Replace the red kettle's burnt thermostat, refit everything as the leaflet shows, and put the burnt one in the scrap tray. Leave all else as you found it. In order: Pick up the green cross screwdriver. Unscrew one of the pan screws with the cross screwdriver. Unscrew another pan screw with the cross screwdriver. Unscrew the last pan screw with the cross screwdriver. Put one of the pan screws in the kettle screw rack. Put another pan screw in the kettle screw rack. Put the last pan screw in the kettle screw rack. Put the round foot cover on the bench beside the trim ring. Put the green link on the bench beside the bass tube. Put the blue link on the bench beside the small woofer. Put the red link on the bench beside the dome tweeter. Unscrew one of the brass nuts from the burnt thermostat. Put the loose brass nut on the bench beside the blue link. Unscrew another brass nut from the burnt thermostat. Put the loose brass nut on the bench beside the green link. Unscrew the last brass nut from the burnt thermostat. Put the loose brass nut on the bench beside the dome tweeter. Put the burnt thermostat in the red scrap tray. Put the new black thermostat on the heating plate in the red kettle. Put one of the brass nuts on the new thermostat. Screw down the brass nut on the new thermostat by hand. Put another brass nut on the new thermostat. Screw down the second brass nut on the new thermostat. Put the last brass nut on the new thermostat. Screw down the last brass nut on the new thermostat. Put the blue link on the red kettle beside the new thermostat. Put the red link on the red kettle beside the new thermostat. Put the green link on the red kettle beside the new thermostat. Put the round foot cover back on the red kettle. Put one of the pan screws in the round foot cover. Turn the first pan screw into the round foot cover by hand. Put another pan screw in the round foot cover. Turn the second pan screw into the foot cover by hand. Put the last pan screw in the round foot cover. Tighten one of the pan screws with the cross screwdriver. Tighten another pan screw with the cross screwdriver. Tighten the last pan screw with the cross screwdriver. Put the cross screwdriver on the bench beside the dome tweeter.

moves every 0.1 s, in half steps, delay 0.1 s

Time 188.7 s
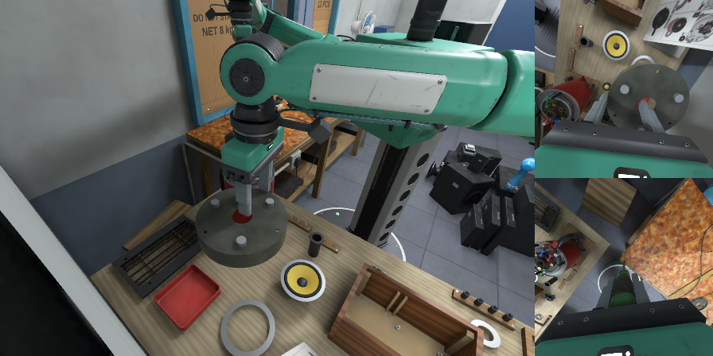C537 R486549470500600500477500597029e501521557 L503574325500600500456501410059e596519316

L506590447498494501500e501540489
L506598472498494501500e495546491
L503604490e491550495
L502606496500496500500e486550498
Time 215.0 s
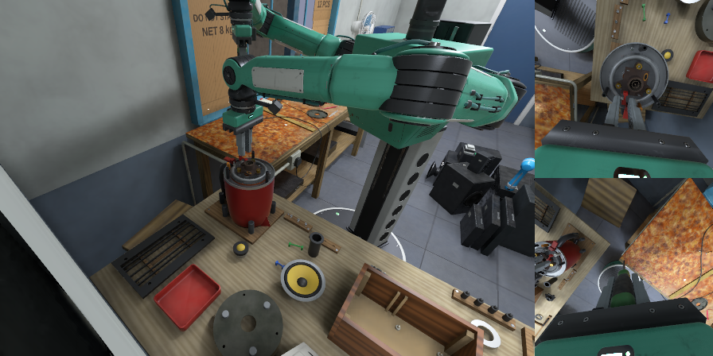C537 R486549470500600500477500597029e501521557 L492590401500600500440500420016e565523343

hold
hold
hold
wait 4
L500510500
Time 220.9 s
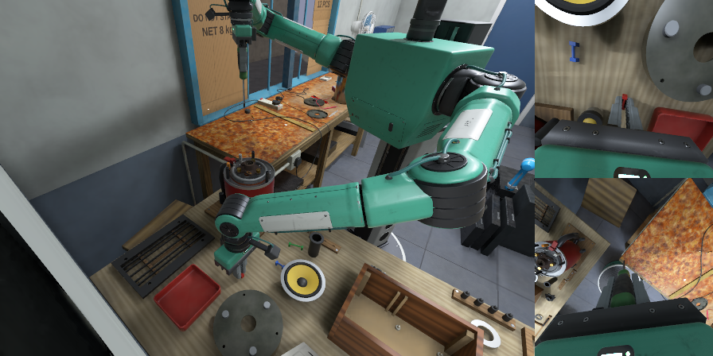C537 R486549470500600500477500597029e501521557 L492645340500600500440500420009e578555325

hold
hold
hold
hold
L502486499
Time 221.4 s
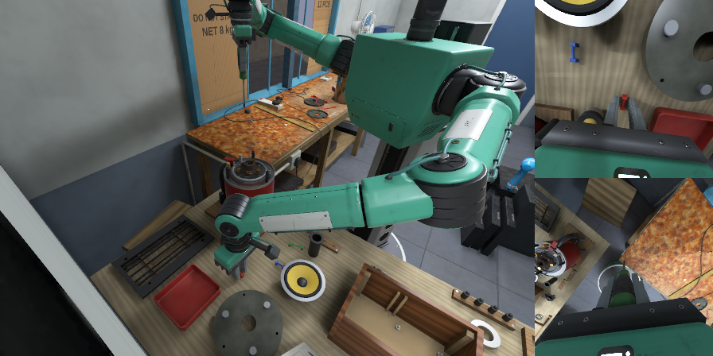C537 R486549470500600500477500597029e501521557 L492645340500600500439500421018e578555325

L502470499
L503450500
L504432502500504500500
L502412506500530500500
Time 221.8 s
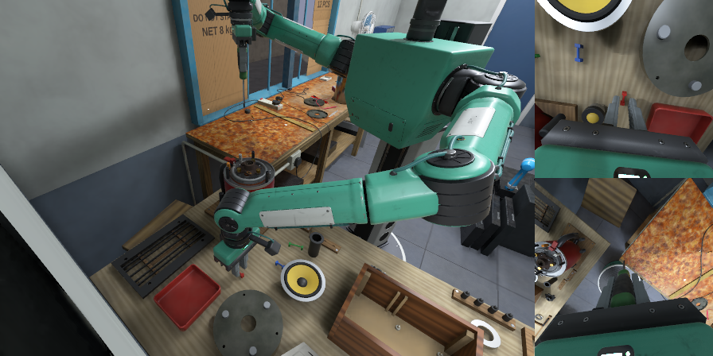C537 R486549470500600500477500597029e501521557 L492637340500600500439500421018e580550323

L502398512500558500500
L501396520500572500500
L502398524500576500503
L500402526502574499500e498452507
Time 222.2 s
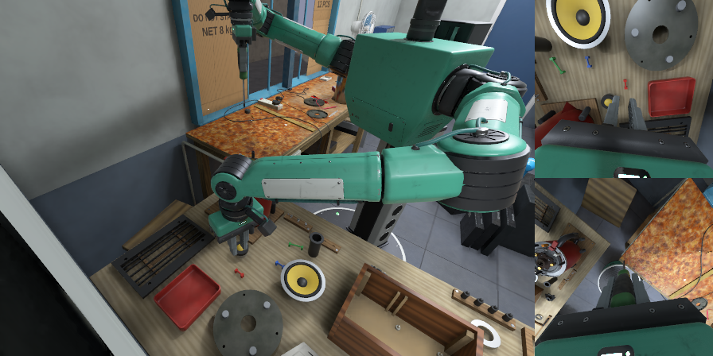C537 R486549470500600500477500597029e501521557 L492616343500600500411500455018e582539322

L498404527502572499500
L498406532500572500500
L500410541500574500503
L499424562500574500503
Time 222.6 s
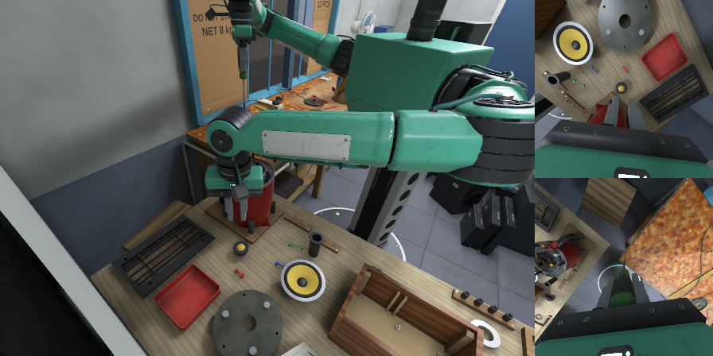C537 R486549470500600500477500597029e501521557 L492595350500600500400500509020e581530323

L498446581500574500495
L494470589500574500500
L494488595499572498500
L498496597500572500500
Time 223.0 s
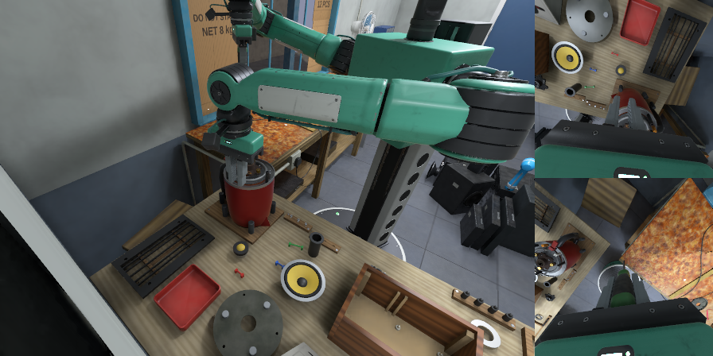C537 R486549470500600500477500597029e501521557 L490585367500600500421500561016e575527330

L499500595502574499500
L500508577500574500500e467504536
L500518554500572500500
L500522528500572500500
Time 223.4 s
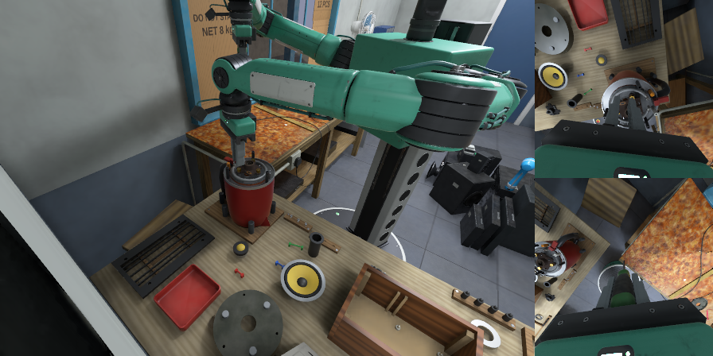C537 R486550470500600500477500597029e501521557 L490586386500600499466501594016e568528337

L500522510502568499500
L503512500501542502500
L503502500501514502500
hold
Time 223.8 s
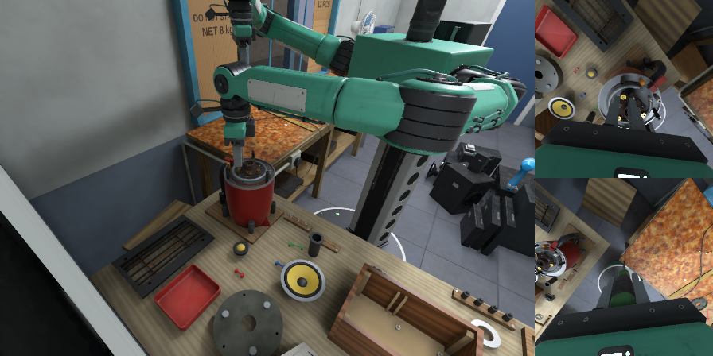C537 R486549470500600500477500597029e501521557 L489590389500600500505500600016e567531337

hold
L503498498
hold
hold
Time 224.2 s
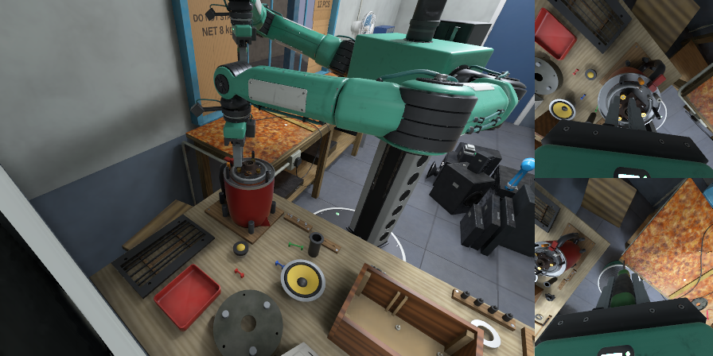C537 R486549470500600500477500597029e501521557 L489590389500600500505500600016e567531337

hold
hold
L502512499
L502524496
L502524496
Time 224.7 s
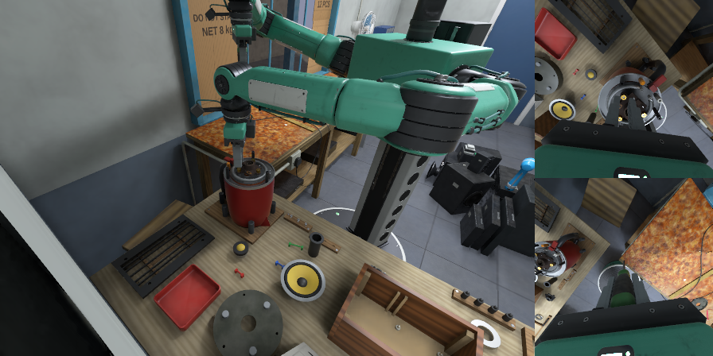C537 R486549470500600500477500597029e501521557 L489592389500600500505500600016e567533337

L502518499
L503510500
hold
hold
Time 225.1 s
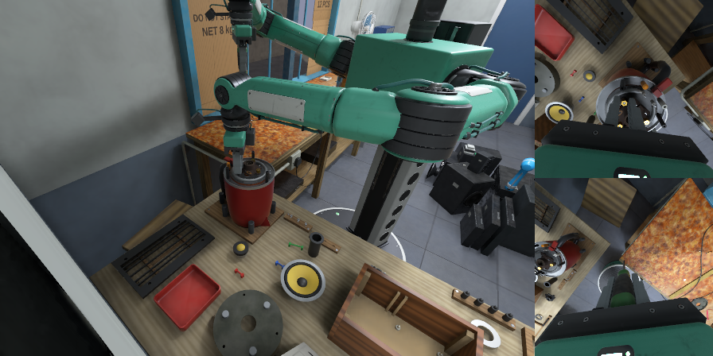C537 R486549470500600500477500597029e501521557 L489596388500600500504500600016e567534337

L502498499500500500485
hold
hold
L503498498
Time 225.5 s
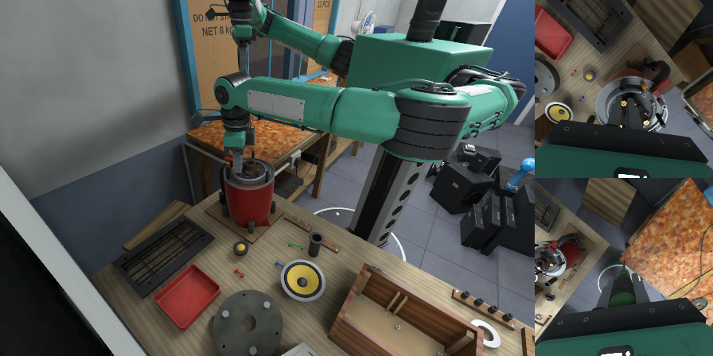C537 R486549470500600500477500597029e501521557 L489596389500600500505500600010e567534337

L503498498500476500500
L503500498500434500500
L503500498498404501500
L503500498498394501500e498490504
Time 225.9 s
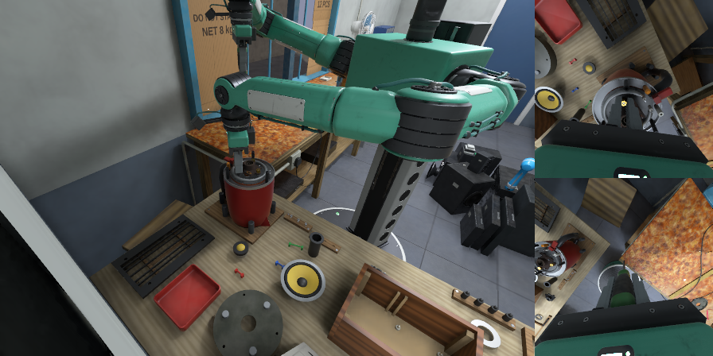C537 R486549470500600500477500597029e501521557 L489596388500600500462500593010e567533337

L504500499500394500500
L504500499500396500500
L504500499500394500500
L504500499500394500500e499486506
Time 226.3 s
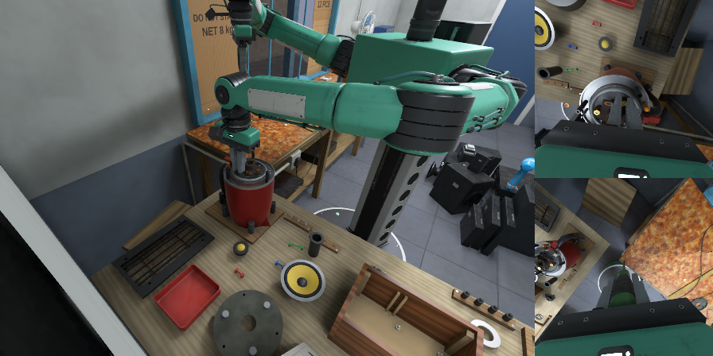C537 R486550470500600500477500597029e501521557 L489596388500600500407500537009e567531338

L504500499500394500500
L504500499500394500500
L503500500500394500500
L502500499500394500500
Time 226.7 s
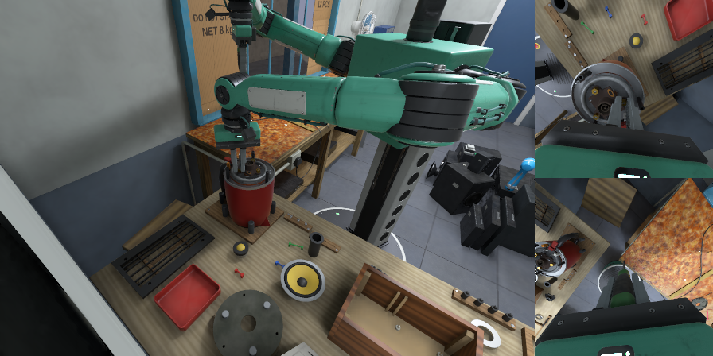C537 R486549470500600500477500597029e501521557 L489596388500600500409500459009e567528338

L502500499500394500500
L502500499498394501500
L502500499498394501500e498486507
L502500499500396500500
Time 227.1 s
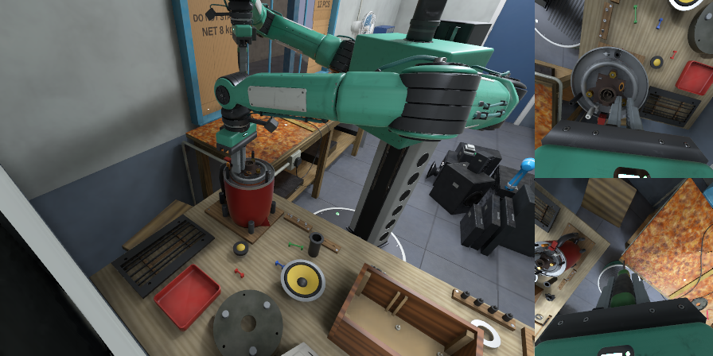C537 R486549470500600500477500597029e501521557 L489596388500600500466500406009e567525339

L502500499500394500500
L502500499498394501500
L502500499498394501500e497484510
L503500498500394500500
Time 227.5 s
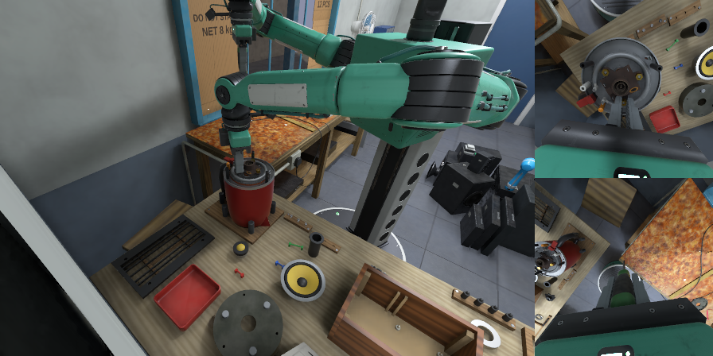C537 R486549470500600500477500597029e501521557 L489596388500600500545500410009e567522340

L503500498500394500500
L503500498500394500500e497480512
L503500498500394500500
L502500496497396500500
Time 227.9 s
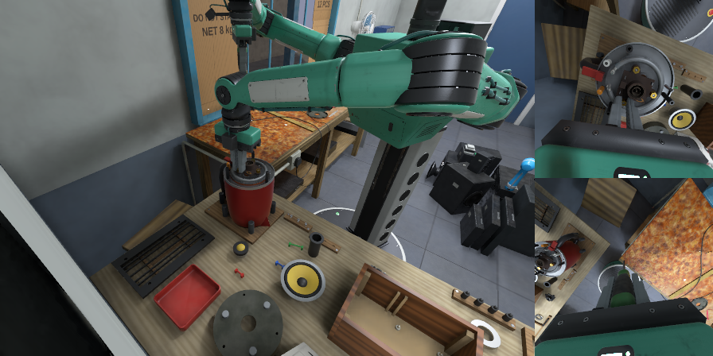C537 R486549470500600500477500597029e501521557 L489596389500600501595501470009e567517342

L500500497499394498500
L500498497500394500500
L503498498500416500500
L503498498498462501500
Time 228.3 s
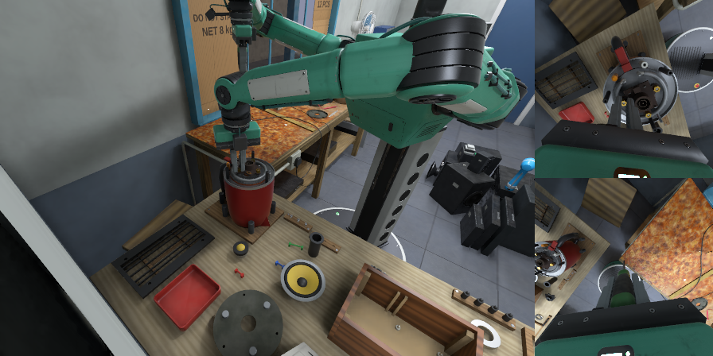C537 R486549470500600500477500597029e501521557 L489596389500600501591500542009e567513345

hold
L503498498500500500500
hold
hold
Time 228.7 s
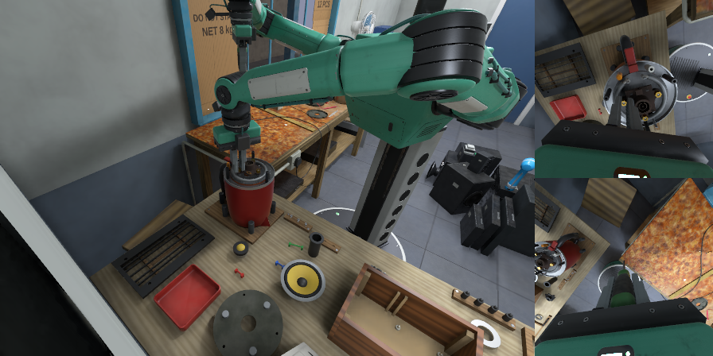C537 R486549470500600500477500597029e501521557 L489596389500600500589500546009e567513345

L503498498500500500514
L503498498500500500503
L503494500
L502482503
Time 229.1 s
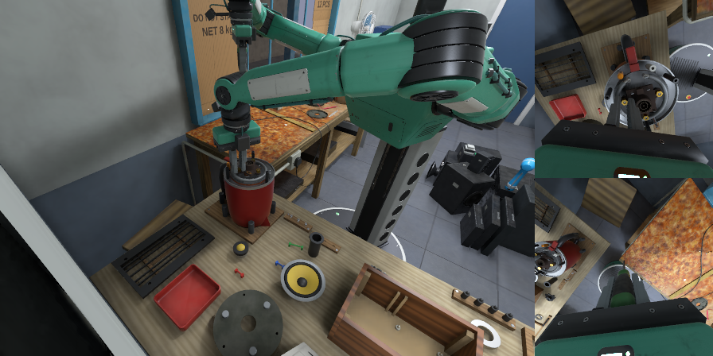C537 R486549470500600500477500597029e501521557 L489595388500600501589500546013e567513345

L502476503498526501500
L503480500498568501500
L504488499500596500503
L503494498500604500500
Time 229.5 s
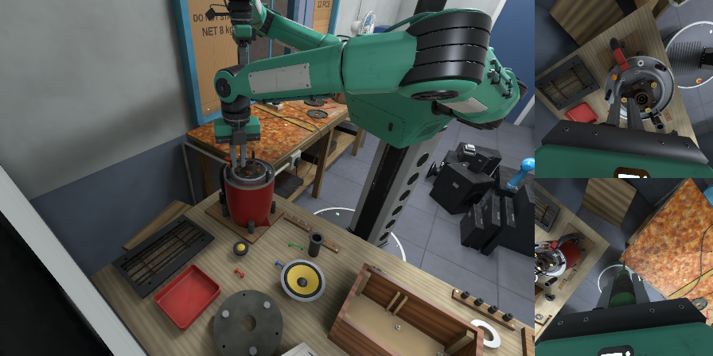C537 R486549470500600500477500597029e501521557 L489592389500600500600500504015e568514343

L502500499500606500500e496520495
L503500500500606500500
L503498500500606500500
L503498498500606500500
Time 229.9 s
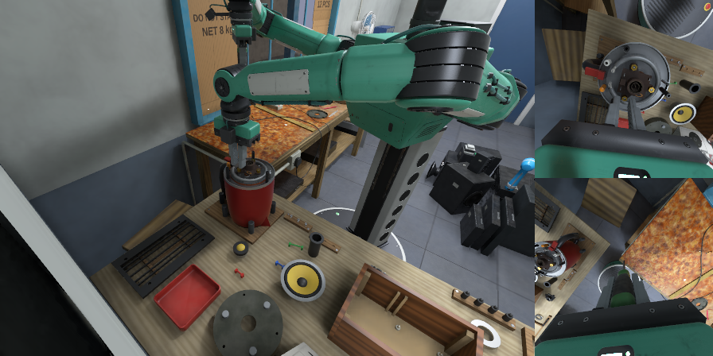C537 R486549470500600500477500597029e501521557 L489592389500600500572500431015e568518342

L503498498500606500500
L504500499501606502500
L504498499501604502500
L503498500500606500500
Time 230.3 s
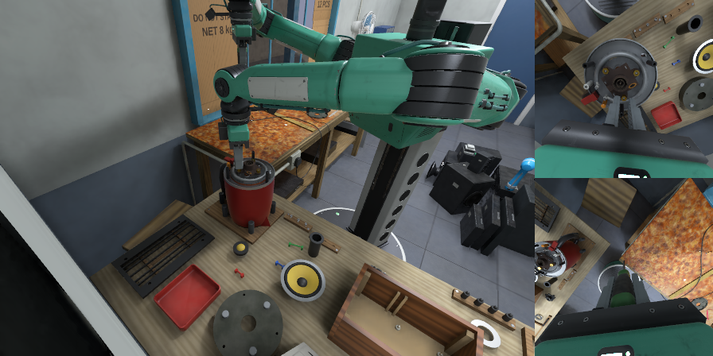C537 R486549470500600500477500597029e501521557 L489592388500600500501500400015e568522339

L503500500500606500500e496514501
L503498500500606500500
L504498499500606500500
L503498500500604500500
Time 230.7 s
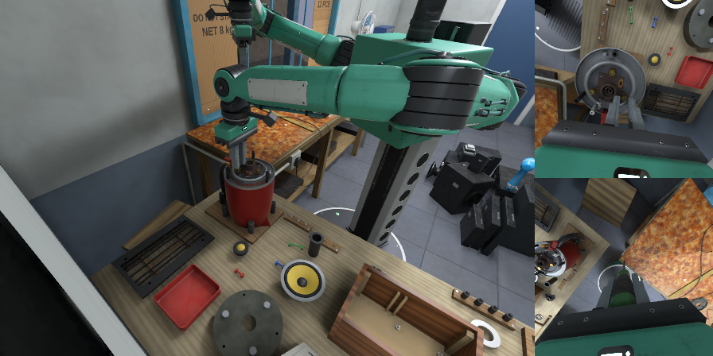C537 R486549470500600500477500597029e501521557 L489592389500600500428500431015e567525339

L502498499500606500500
L502498499501606502500
L504498499501606502500
L504498499500604500500e497506502
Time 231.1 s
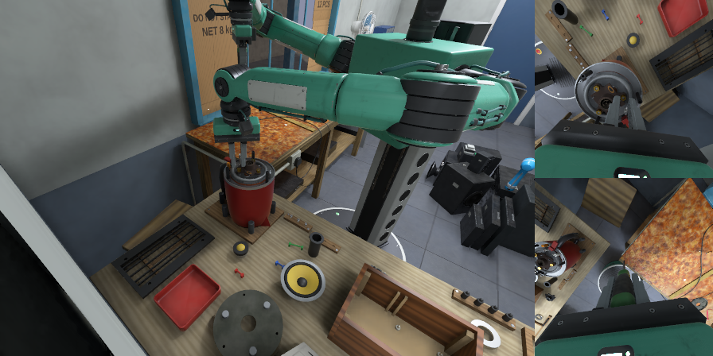C537 R486549470500600500477500597029e501521557 L489592389500600500400500504015e567529338

L504502499500604500500
L503510500500606500500
L503518500500606500500
L503520500500606500500
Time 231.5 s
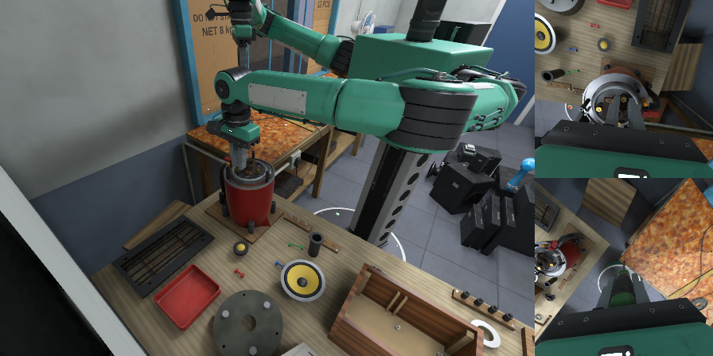C537 R486549470500600500477500597029e501521557 L489594389500600500434500575015e567532337

L504512499500604500500
L504506499500606500500
L506506498499584498500
L510506497499540498500
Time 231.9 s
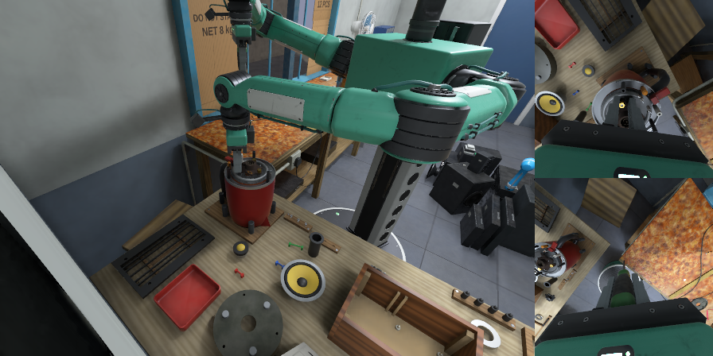C537 R485550470500600500477500597029e501521557 L489596389500600500501500600015e567535337

L505498496500510500485
hold
hold
hold
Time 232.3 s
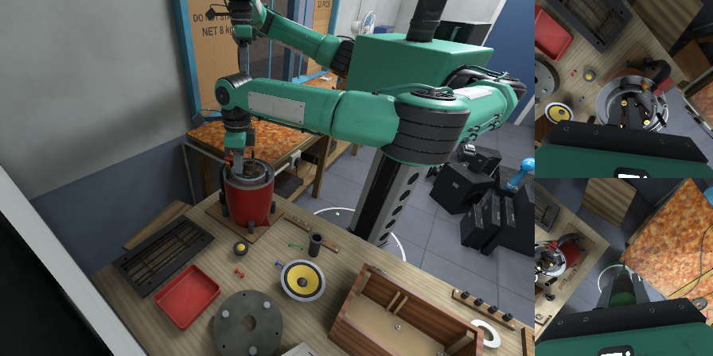C537 R486549470500600500477500597029e501521557 L489596389500600500505500600010e567535337

L503496498500476500500
L503496498500432500500e498488504
L504496499498402501500
L503496500498396501500
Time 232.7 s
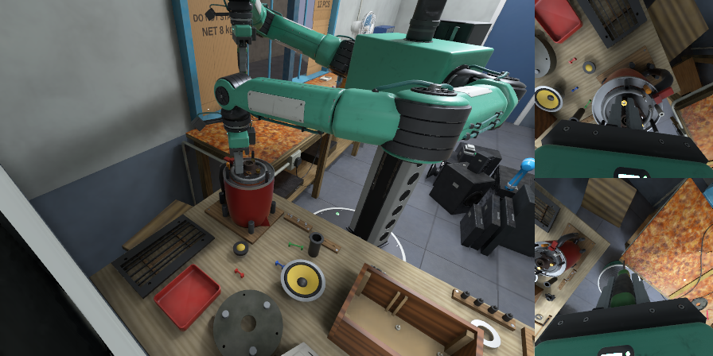C537 R486549470500600500477500597029e501521557 L489596389500600500463500593009e567533337

L502496499500394500500
L503496498500394500500
L503496498500394500500
L502496499498394501500
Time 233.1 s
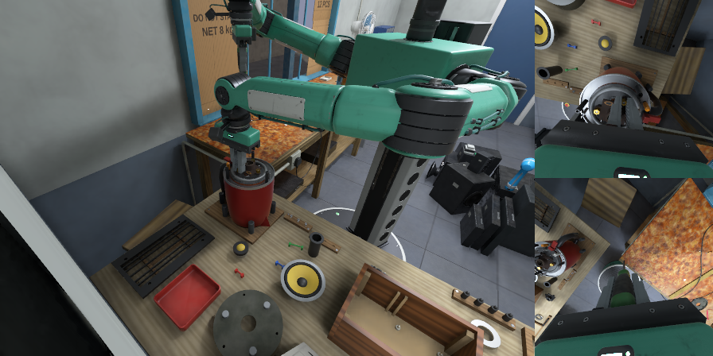C537 R486550470500600500477500597029e501521557 L489596389501600500407500537009e567532337

L502496499498394501500e498486507
L503498498500394500500
L503498498500394500500
L503496498498394501500
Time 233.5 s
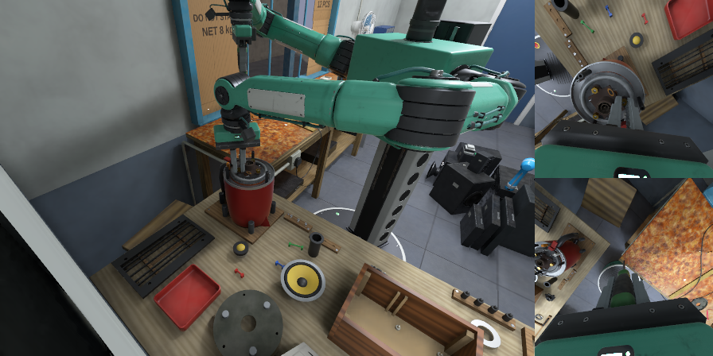C537 R486549470500600500477500597029e501521557 L489596389500600500409501458009e567530338

L504496499498396501500
L504496499500396500500e498484507
L504496499500394500500
L504496499500394500500
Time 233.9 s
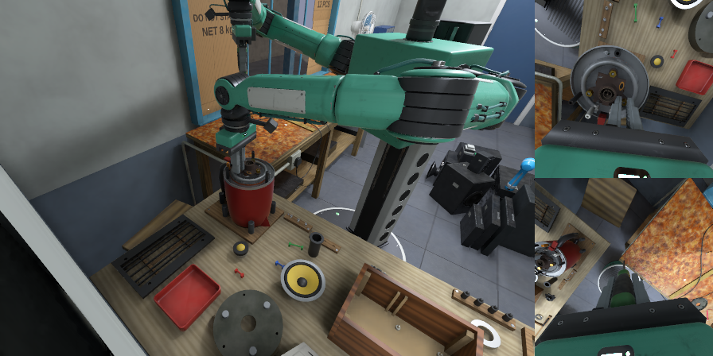C537 R486549470500600500477500597029e501521557 L489596388500600500466500406009e567526339

L504496499500394500500
L504496499500394500500
L503496500500396500500
L503496500499396498500e496482514
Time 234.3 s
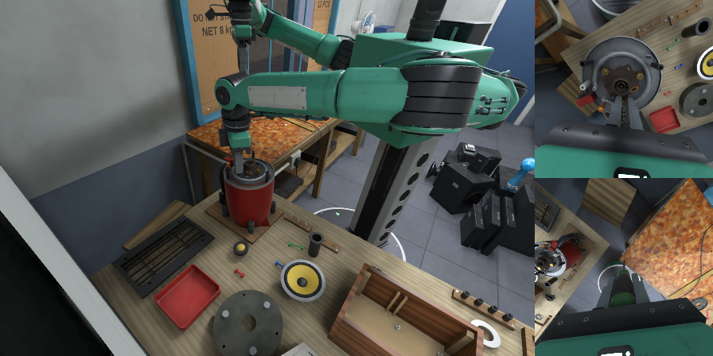C537 R486549470500600500477500597029e501521557 L489596388500600500545501411009e567524340

L503496500499394498500
L503498500500394500500
L504498499500394500500
L506498501500394500500
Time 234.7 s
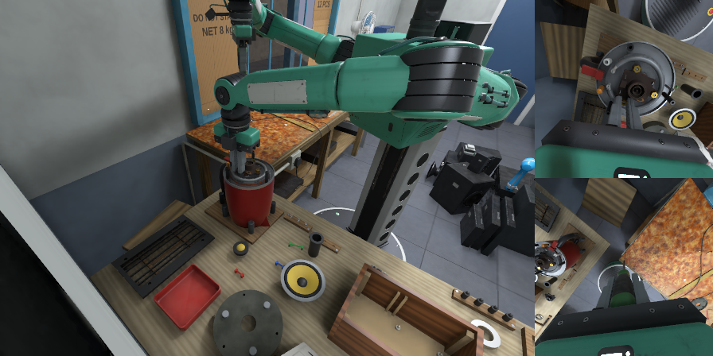C537 R486549470500600500477500597029e501521557 L489596388500600500596500470009e567519342

L506498501500394500500
L503498500500396500500e495480517
L503498500500418500500
L503498500500462500500
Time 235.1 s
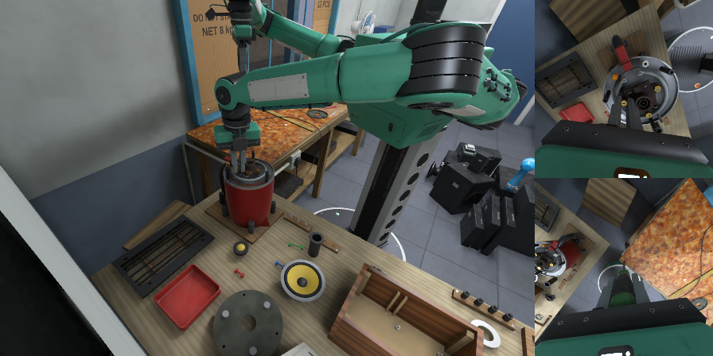C537 R486549470500600500477500597029e501521557 L489596388500600500591500542009e567515344

L503498500500490500500
hold
hold
L503498500500502500514
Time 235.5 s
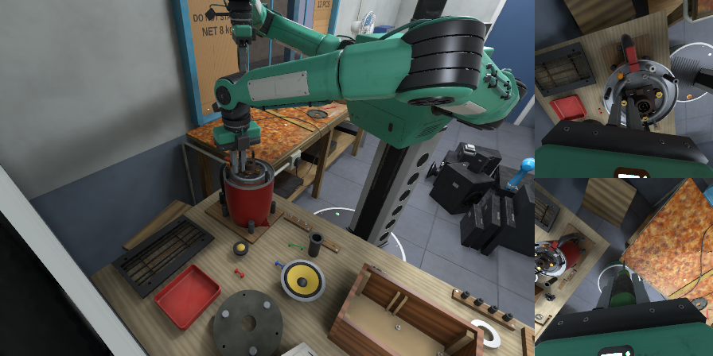C537 R486549470500600500477500597029e501521557 L489596388500600500589500546009e567514344

L503498500500502500503
L504492499
L504482499
L502476499500524500500
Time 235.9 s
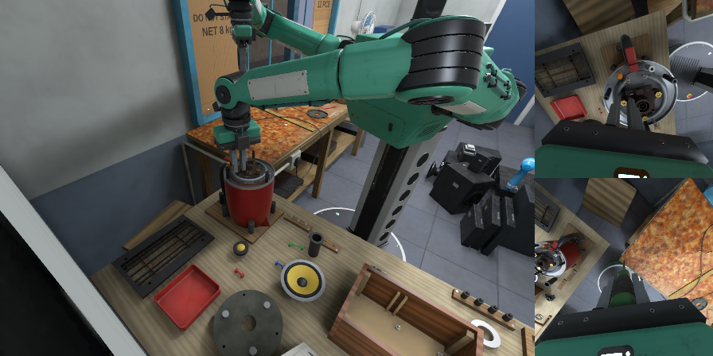C537 R486550470500600500477500597029e501521557 L489594389500600500589500545012e567514344

L502482499500566500500
L503490498500594500503
L503494498500604500500
L504498499500606500500
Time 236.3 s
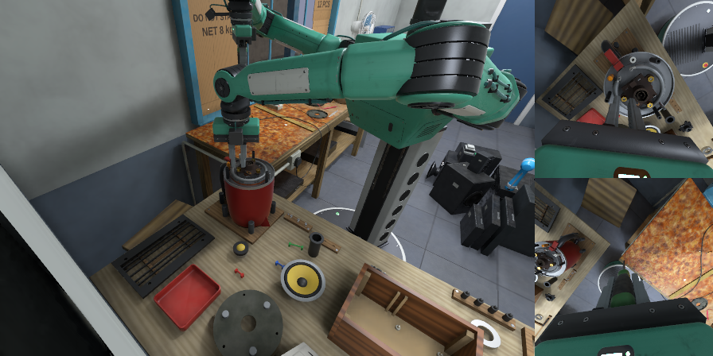C537 R486549470500600500477500597029e501521557 L489592388500600500599500484015e568517342

L504500502500606500500
L503498500500606500500
L503498498501606502500
L503498498501604502500e498518494
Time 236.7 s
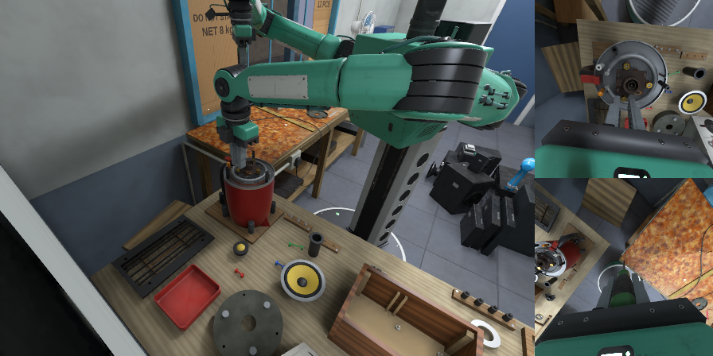C537 R486549470500600500477500597029e501521557 L489592389500600500557500418015e568521340

L503498500500604500500
L503498500500606500500
L503498500500608500500
L503498498500604500500
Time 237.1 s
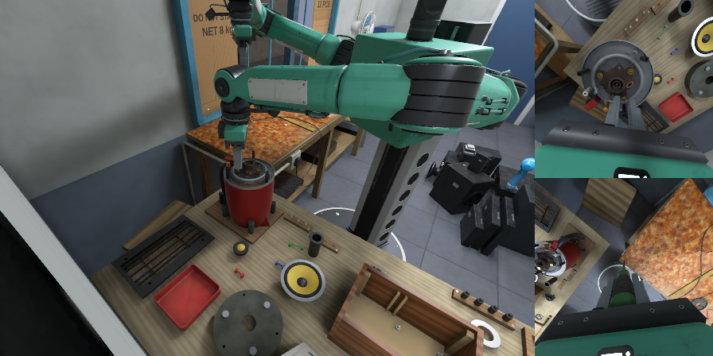C537 R486550470500600500477500597029e501521557 L489592388500600500480500402015e567525339

L504498499500606500500
L503498498500606500500e497512500
L503498500500606500500
L503498500500606500500
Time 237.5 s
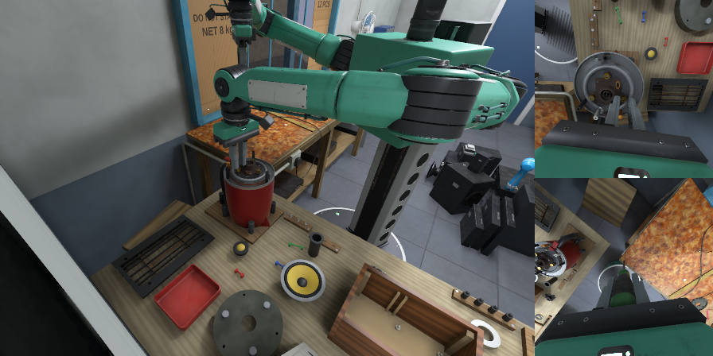C537 R486549470500600500477500597029e501521557 L489592388500600500415500447015e567527338

L502498499500604500500
L502498499500606500500
L504498499500606500500
L504504499500606500500
